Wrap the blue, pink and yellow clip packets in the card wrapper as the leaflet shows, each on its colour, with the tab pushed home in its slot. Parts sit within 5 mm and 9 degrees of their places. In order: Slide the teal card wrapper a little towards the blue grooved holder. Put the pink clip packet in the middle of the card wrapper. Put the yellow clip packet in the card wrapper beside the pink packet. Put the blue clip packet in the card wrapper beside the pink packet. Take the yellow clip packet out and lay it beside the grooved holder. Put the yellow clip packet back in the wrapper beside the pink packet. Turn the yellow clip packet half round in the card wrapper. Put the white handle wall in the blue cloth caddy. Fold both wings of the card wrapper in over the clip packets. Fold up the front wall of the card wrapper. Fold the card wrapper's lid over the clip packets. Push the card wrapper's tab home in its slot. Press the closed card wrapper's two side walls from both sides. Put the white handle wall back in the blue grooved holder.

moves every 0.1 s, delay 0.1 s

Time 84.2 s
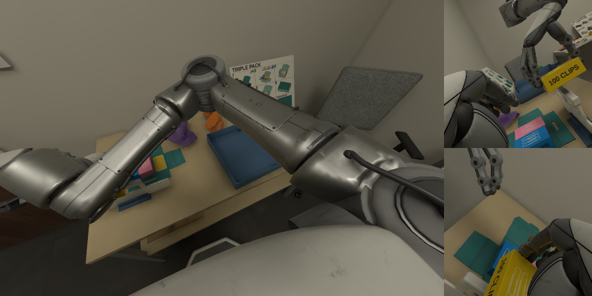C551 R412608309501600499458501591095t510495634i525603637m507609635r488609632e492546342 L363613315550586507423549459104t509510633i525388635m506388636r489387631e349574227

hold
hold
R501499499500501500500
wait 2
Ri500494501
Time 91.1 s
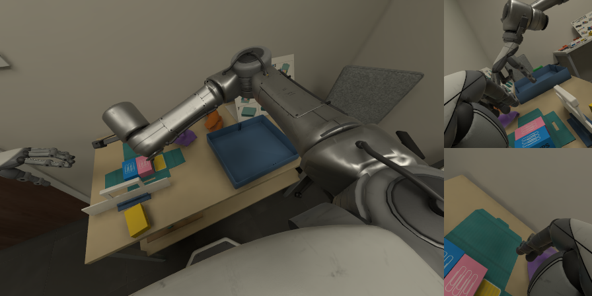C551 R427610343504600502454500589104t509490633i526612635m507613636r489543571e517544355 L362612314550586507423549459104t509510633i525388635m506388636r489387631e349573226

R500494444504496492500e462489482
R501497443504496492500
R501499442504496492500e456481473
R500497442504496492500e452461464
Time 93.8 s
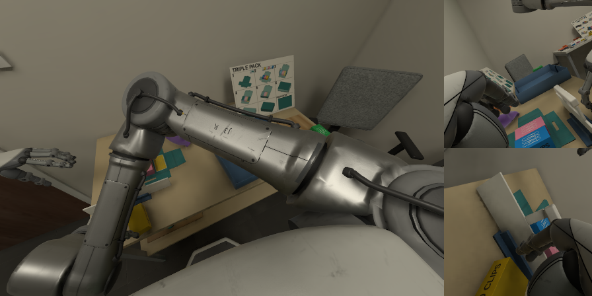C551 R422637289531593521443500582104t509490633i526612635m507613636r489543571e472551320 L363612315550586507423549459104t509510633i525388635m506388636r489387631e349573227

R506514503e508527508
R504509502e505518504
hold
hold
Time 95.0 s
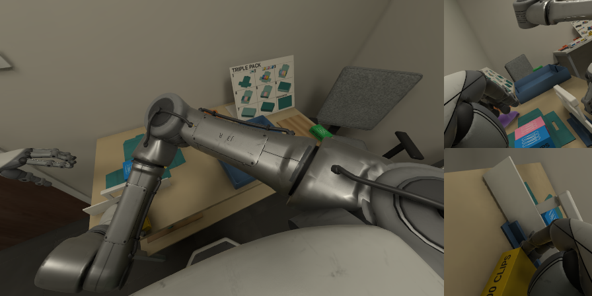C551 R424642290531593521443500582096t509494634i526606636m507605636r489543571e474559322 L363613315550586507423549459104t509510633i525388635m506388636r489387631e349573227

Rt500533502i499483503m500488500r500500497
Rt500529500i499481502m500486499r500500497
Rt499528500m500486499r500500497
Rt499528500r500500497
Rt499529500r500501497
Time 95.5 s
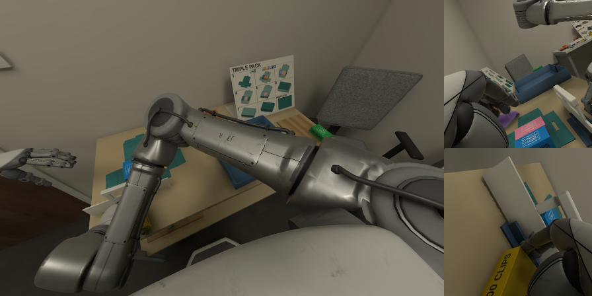C551 R424642290531593522443500582089t510499635i526605636m507604635r489543565e474559321 L363613315550586507423549459104t509510633i525388635m506388636r489387631e349573227

R502497499t499529500i499485502r500501497
R502488498t499529500r500501497
R502477498t499529500
R502468498t499529500m499487500r500501498
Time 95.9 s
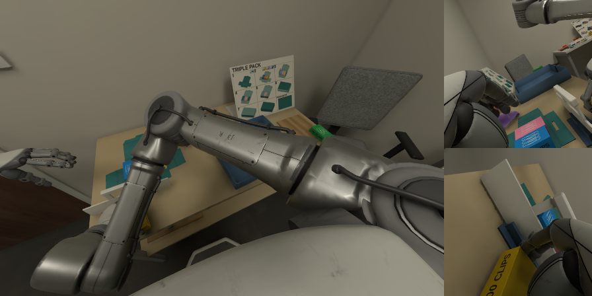C551 R424638290531593521443500582089t510499635i526605636m507604635r489545562e474556322 L363613315550586507423549459104t509510633i525388635m506388636r489387631e349573227

R503466499499500501500t499529500e501475505
R502477499t499529500r500502499e500478502
Rt499529500
Rt499529501
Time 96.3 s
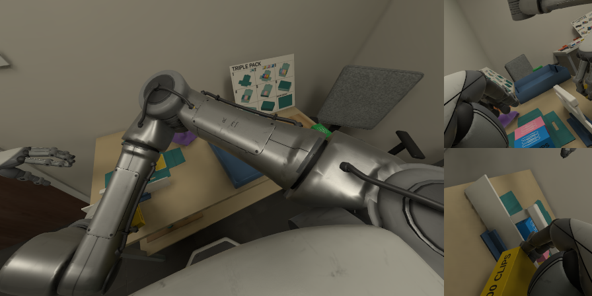C551 R425628289530593520443500582089t510499635i526605636m507604636r489547560e475548324 L363612315550586507423549459104t509510633i525388635m506388636r489387631e349573227

Rt499529501
Rt499529500
Rt498530500
R503489501499501501500t498530500e501487501 Le501502502
R505470502498501503500t498529500e503458502
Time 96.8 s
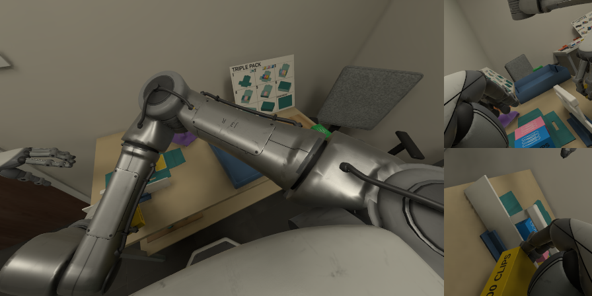C551 R425628289530593520443501582089t510499635i526605636m507604636r489547560e475546324 L363612315550586507423549459104t509510633i525388635m506388636r489387631e349573227

R506455504497500504500t498529500e507434500
R507449506497500504500t498529500e514433502
R508455512496502506500t498529500e523455513
R510468522494504510500t498529500e531478527
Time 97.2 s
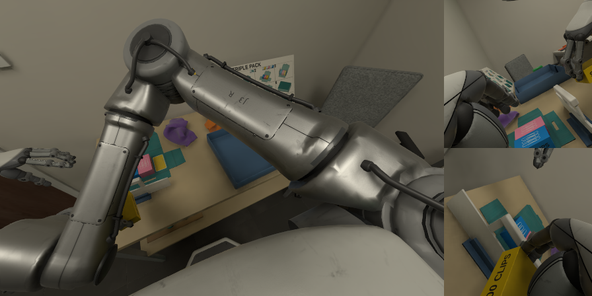C551 R427610292524596517444500583089t510499635i526605636m507604636r489547560e481522327 L363612315551586507423549459104t509510633i525388635m506388636r489387631e349573227

R511483532493506513500t498529500
R513493539493508514500t498529500
R513498540493508515500t498529500
R512499540493508515500t497529500e549523539
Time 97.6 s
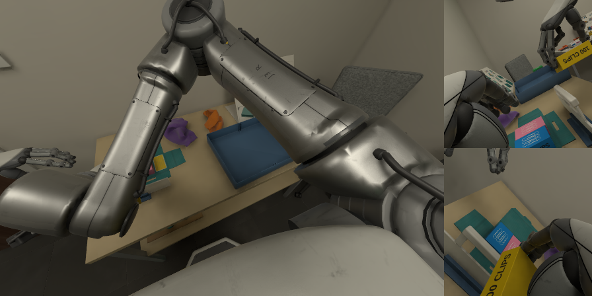C551 R430605307504600504453498588089t510499635i526605636m507604636r489547560e499523343 L363612315550586507423549459104t509510633i525388635m506388636r489387631e349573227

R511500541493508515500t497529500
R511500542493508516500t497529500
R511500542493508516500t497529500
R512501540493508515500t497529500
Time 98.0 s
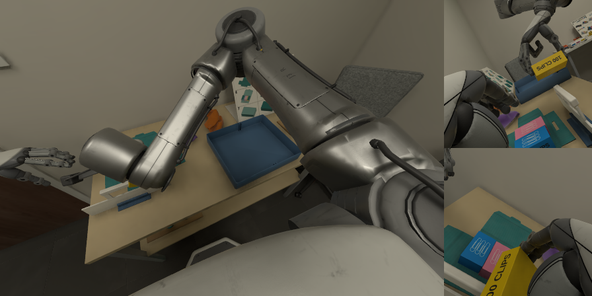C551 R433604322484599495462498593089t510499635i526605636m507604636r489547560e521533356 L363612315550586507423549459104t509510633i525388635m506388636r489387631e349573226

R511503537494508515500t497529500e549525517
R510504534494508516500t497529500e546528512
R509506530494508517500t497529500m500487500e543532509
R508508525496507517500t497529500e538536505 Le501500503
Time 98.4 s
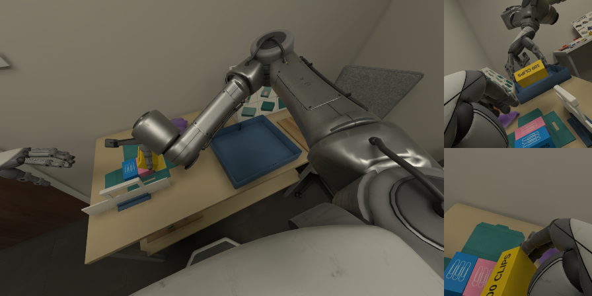C551 R436605338461592489474501596089t510499635i526605636m507604636r489547560e541544361 L362611314550586507423549459104t509510633i525388635m506388636r489387631e349573226

R507510521497507518500t496529500e534540502
R506514518497507518500t496529500i499485502e531544499
R505514516497507518500t496529500e528549495
R505515513498507518500t496529500e527558490
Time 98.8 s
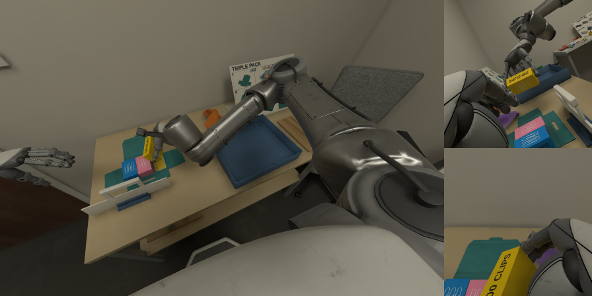C551 R437610347439578489483500599089t510499635i526604636m507604636r489547560e554562361 L362612314550586507423549459104t509510633i525388635m506388636r489387631e349573226

R505517512498507517500t496529500e526564484
R505517510498507516500t496529500e524564479
R504521508498505514500t496529500e521562474
R503528505499503510500t496529500e517560471
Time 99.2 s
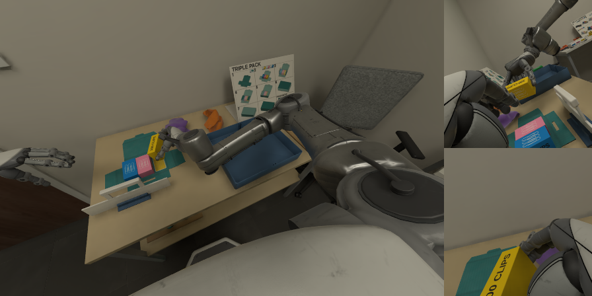C551 R438617352422562494493501600089t510499635i526604636m507604636r489547560e564588353 L362612314550586507423549459104t509510633i525388635m506388636r489387631e349573226

R502531503500501507500t496529500e513556469
R502529501500500505500t496529500e510548469
R501522500500500504500t496529500e507535475
R501510499t496529500
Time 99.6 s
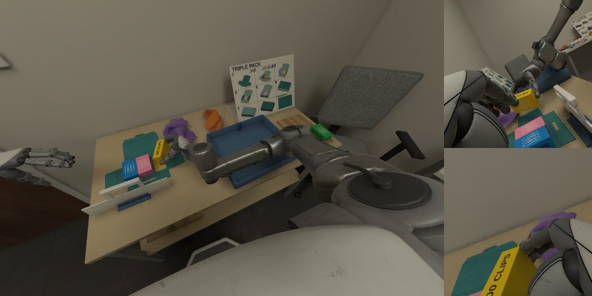C551 R438629354417555494494501600089t510499635i526604636m507604636r489547560e569607341 L362612314550586507423549459104t509510633i525388635m506388636r489387631e349573226

R501502499t496529500
Rt495529500
Rt495529500
Rt495529500e498496504
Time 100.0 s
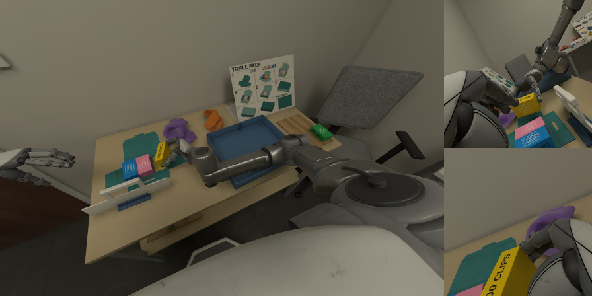C551 R438631354416554494494501600089t510499635i526604636m507604636r489547560e569608340 L362612314550586507423549459104t509510633i525388635m506388636r489387631e349573227

Rt495529500e497485511
Rt495529500e495476517
Rt495529500e494473518
Rt495529500
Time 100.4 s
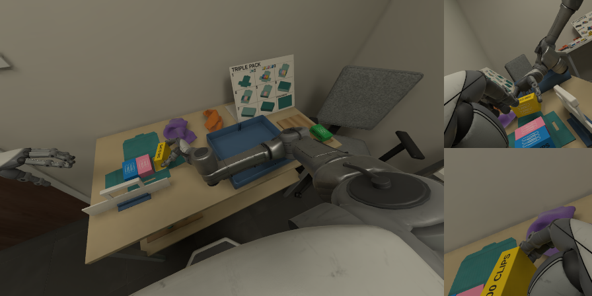C551 R438631354416554495494501600089t510499635i526604636m507604636r489547560e568601346 L362612314550586507423549459104t509510633i525388635m506388636r489387631e349573227

Rt495529500e497492506
Rt495529500
Rt495529500
Rt495529500
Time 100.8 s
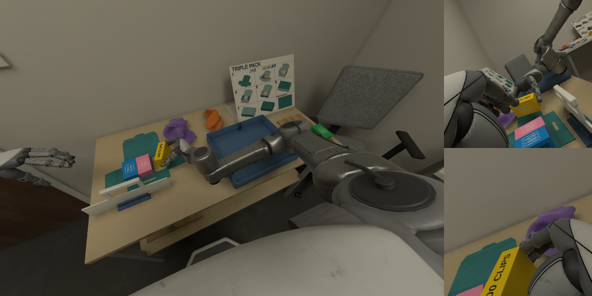C551 R438630354416554495494501600089t510499635i526604636m507604636r489547560e567598347 L362612314550586507423549459104t509510633i525388635m506388636r489387631e349573226

Rt495529500
R501505500t495529500e501509494
R501512500500500501500t494529500e503520486
R501515499t494529500e503524484
R502514499t494529500e502520486
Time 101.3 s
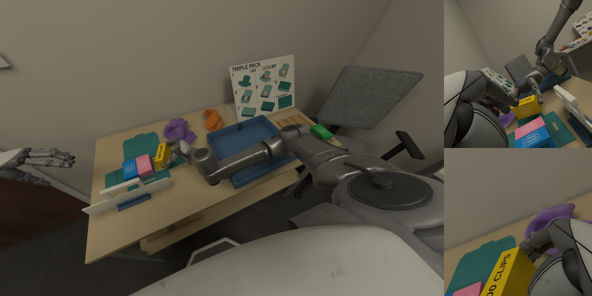C551 R438635354416553494494501600089t510499635i526604636m507604636r489547560e568605343 L362612314550586507423549459104t509510633i525388635m506388636r489387631e349573227

R501511500t494529500e501516488
R501507499t494529500e501513490
R502506498t494529500e500510493
R502505498499500500500t494529500e500505496
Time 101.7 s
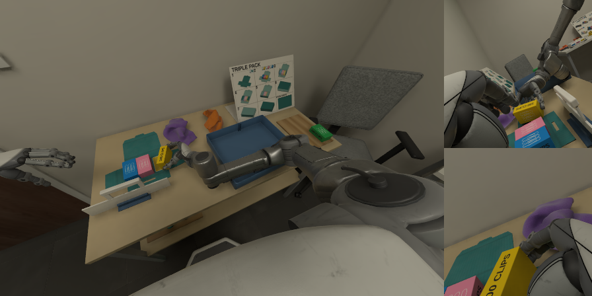C551 R438638354415553495494500600089t510499635i526604636m507604636r489547560e569610339 L362612315550586507423549459104t509510633i525388635m506388636r489387631e349573227

Rt494529500e499502499
Rt494529500
Rt494529500i500486502
Rt494529500e497491508
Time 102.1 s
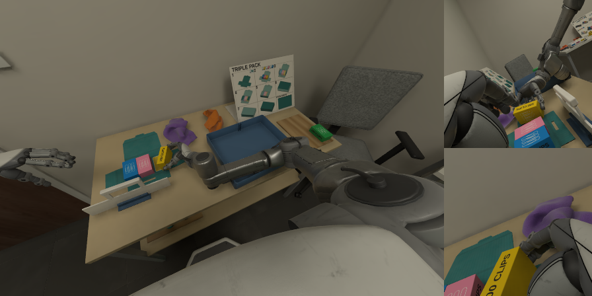C551 R438638354415553494494501600089t510499635i526604636m507604636r489547560e569610340 L362612315550586507423549459104t509510633i525388635m506388636r489387631e349573227

R502502499t494529500e494478517
Rt494529500e492469522
Rt494529500e489467523
R503500502t494529500m500487500e488468521
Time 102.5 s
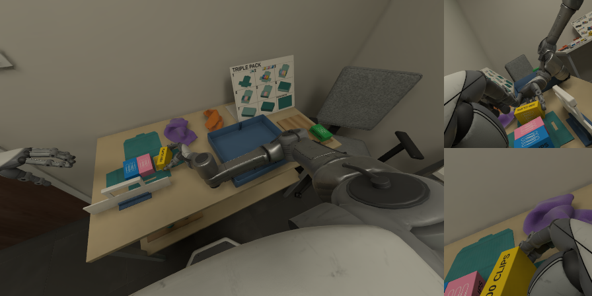C551 R438639354415553494494501600089t510499635i527604636m507604636r489547560e566600347 L362612315550586507423549459104t509510633i525388635m506388636r489387631e349573227

Rt494529500e491479513
Rt494529500
Rt494529500i498485502
Rt494529500
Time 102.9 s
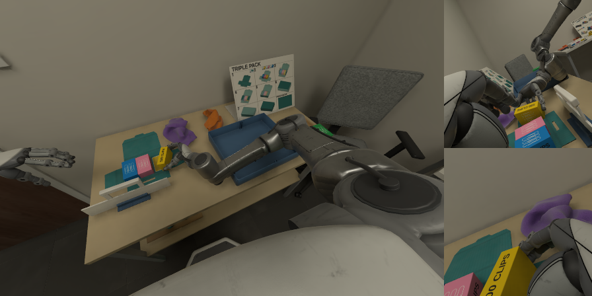C551 R438639354415553494494501600089t510499635i527604636m508604636r489547560e564594350 L362612314550586507423549459104t509510633i525388635m506388636r489387631e349573226

Rt494529500
Rt496520501i499490502m500491500
Rt499506501i500497501m500497500
Rt500499500i501500500m500501500
Ri500501500
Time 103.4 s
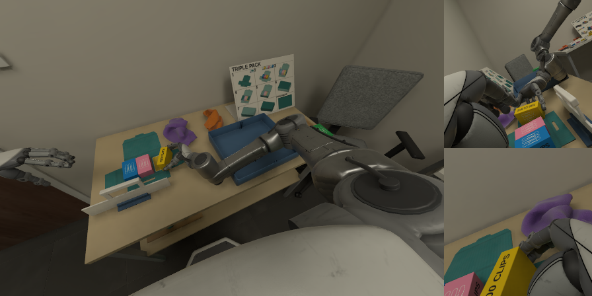C551 R438639354415553494494501600093t510496634i527606636m508605636r489547560e564594350 L362612314550586507423549459104t509510633i525388635m506388636r489387631e349573226

Rt500501500m500501500
Rt500500501m500501500
Rt500498500i500502500m500504500
Rt500498500i500501500m500504500
Ri500501500
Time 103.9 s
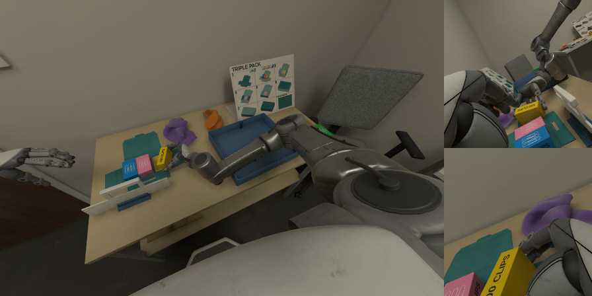C551 R438639354415553494494501600099t509494634i527609636m508608636r489547560e564594350 L362612314550586507423549459104t509510633i525388635m506388636r489387631e349573227

Rt499493498i501510496m499511499
Rt498487495m499514497
Rt499490496i501510496m499513497
Rt499495498i500509496m499508498
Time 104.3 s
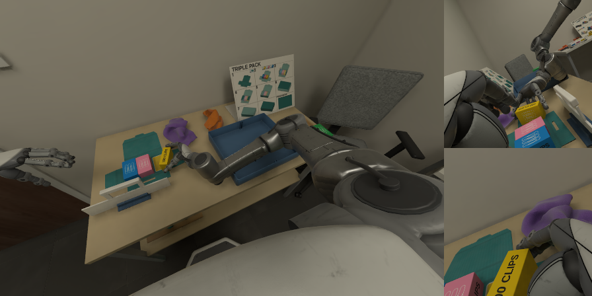C551 R438639354415553494494501600104t508485631i528619632m507621634r489547560e564594350 L362612314550586507423549459104t509510633i525388635m506388636r489387631e349573227

Rt500501500i499506497m500505499
Rt500502501i498503499m500503500
Rt500501501
hold
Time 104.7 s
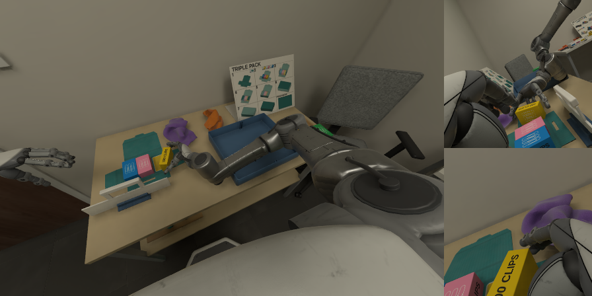C551 R438639354415553494494501600104t508484631i527626629m506628633r489547560e564594350 L362612314550586507423549459104t509510633i525388635m506388636r489387631e349573227

hold
hold
R502496499500500496500e497498501
R502493499500500491500e496495503
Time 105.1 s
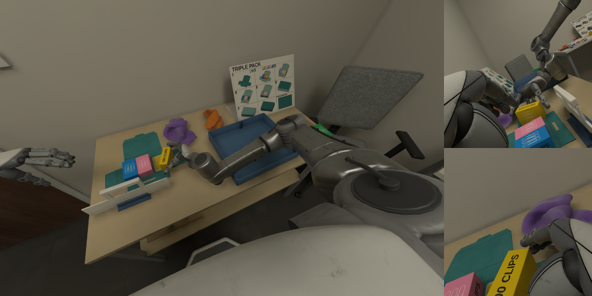C551 R438639354416554494494501600104t508484631i526625629m506628633r489547560e564594350 L362612314550586507423549459104t509510633i525388635m506388636r489387631e349573226

R502489500501500487500e491489506
R502487499501500483500e486483510
R501487499501500481500
R499489499501500481500
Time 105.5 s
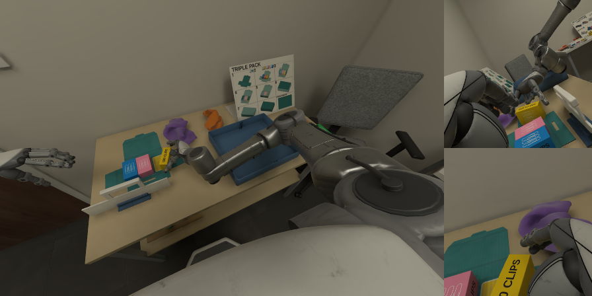C551 R439635354428570495494502600104t508484631i526625629m506628633r489547560e559588354 L362612314550586507423549459104t509510633i525388635m506388636r489387631e349573227

R498491499502500481500
R497494499502500481500e467469511
R496495499501500481500e465469508
R495496500501500481500e464471505
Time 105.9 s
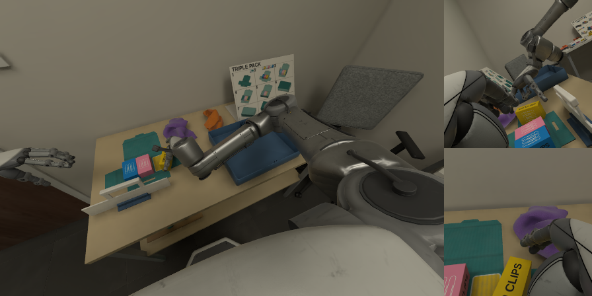C551 R439633354449586496495501600104t508484631i526625629m506628633r489547560e547575358 L362612314550586507423549459104t509510633i525388635m506388636r489387631e349573226

R495496499501500481500
R495497499502500481500
R495496499502500481500
R495496499501500481500e462477496
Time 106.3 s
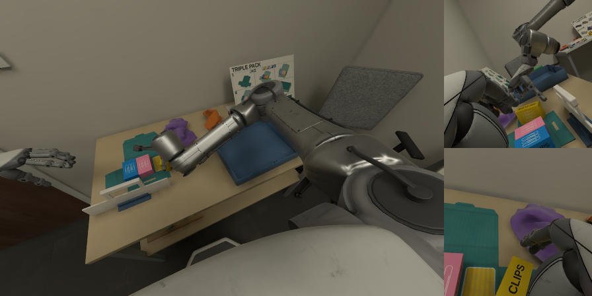C551 R438633354475597498495501600104t508484631i526625629m506628633r489547560e532566358 L362613314550586507423549459104t509510633i525388635m506388636r489387631e349573226

R495497499501500481500e460472494
R495498499501500481500e460476491
R495498499501500481500e461483488
R495499499502500481500
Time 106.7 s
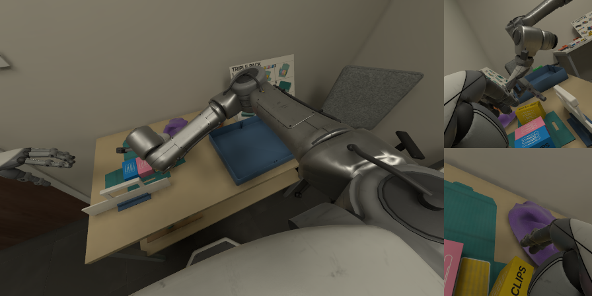C551 R437632354502600499495501600104t508484631i526625629m506628633r489547560e517556355 L363612314550586507423549459104t509510633i525388635m506388636r489387631e349573226

R495500500502499481500
R495501499501499482500
R495501499501500482500
R495501499502500482500
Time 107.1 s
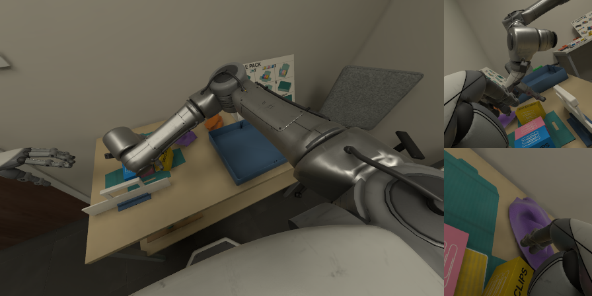C551 R435633354529596500495502600104t508484631i526625629m506628633r489547560e503554348 L363612314550586507423549459104t509510633i525388635m506388636r489387631e349573226

R495501499502500482500
R496503499502500482500
R499506499502500482500
R501508499501499483500
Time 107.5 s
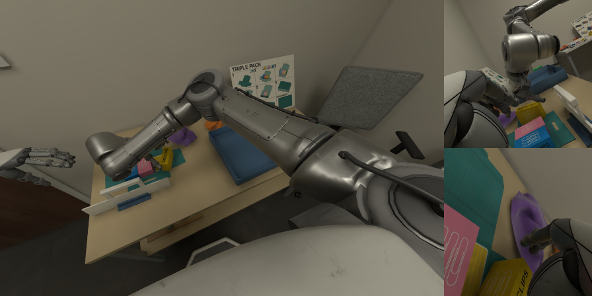C551 R434634354554584502496501600104t508484631i526625629m506628633r489547560e489557339 L363612315550586507423549459104t509510633i525388635m506388636r489387631e349573226

R503508499501499486500
R505507499501500490500
R504504499501500495500
hold
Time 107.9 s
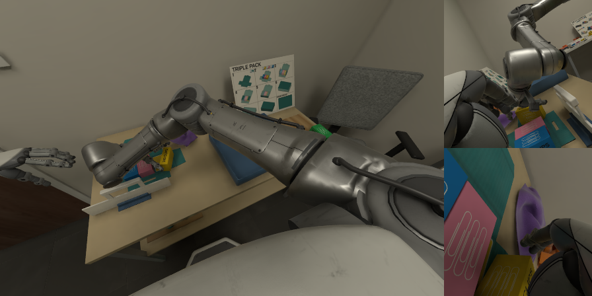C551 R436637354569572502496501600104t508484631i526625629m506628633r489547560e484561333 L363612315550586507423549459104t509510633i525388635m506388636r489387631e349573227

hold
R503500499t501508503i499483506m500483502r500497511
R504500499t502511503i499480506m500480502
Rt502513502i500484504m500481501
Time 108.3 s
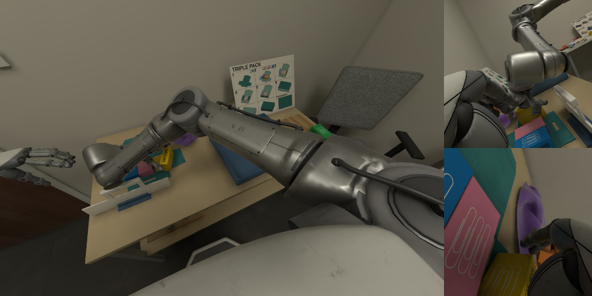C551 R437637354569572503495500600104t508488632i526615633m506617635r489544566e484561333 L363612315550586507423549459104t509510633i525388635m506388636r489387631e349573227

Rt502511501i500492501m501487501
Rt501504500i500499500m501495500
Rt500505501i500496501
Rt500518501i500490501m500492500r500500498
Rt501529501i499485502m499486500r500500497
Rt501531500i499484502m499485500r500500497
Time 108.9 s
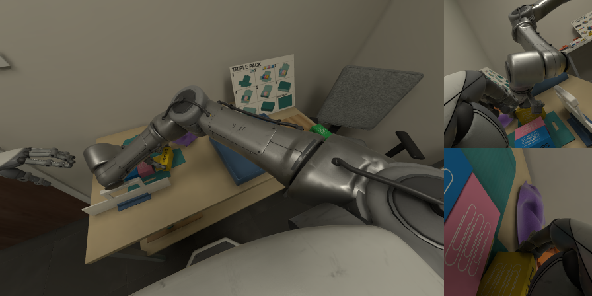C551 R437637354569572503495500600089t510499634i526604635m507604635r489544569e484561333 L363612315550586507423549459104t509510633i525388635m506388636r489387631e349573227

Rt501530499i499484501m500484499r500500497
Rt501528500r500500497
Rt501527500m500485500r500500497
R502498500t501526500i499486501m500486500r500501497
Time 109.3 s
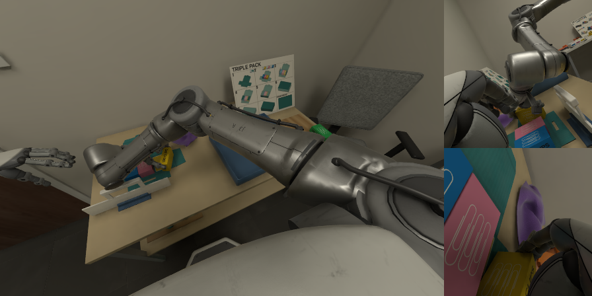C551 R437637354569572503495500600089t510499634i526604635m507604635r489544566e484561333 L363612315550586507423549459104t509510633i525388635m506388636r489387631e349573226

R501490500t501525500i499487501m500487499r500501497
R501482500t500524500r500501497
R502481500500499504500t500523501m499488500r500501497e504483507
R503485500499498508500t500523501i499488501m499489500e512482513
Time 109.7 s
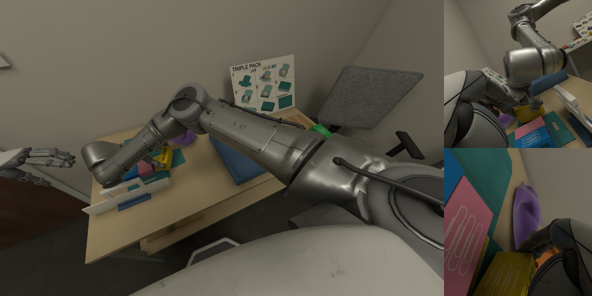C551 R437632354567574504495500600089t510499634i526603635m507604635r489545562e486556335 L363612315550586507423549459104t509510633i525388635m506388636r489387631e349573226

R504489501497497513500t500522501i499489501r500501499e519486519
R504492501497496516500t501521501r500501499e526489522
R504494501497496517500t501521501m500490500e528493522
R504494501497496517500t501521501e530495521
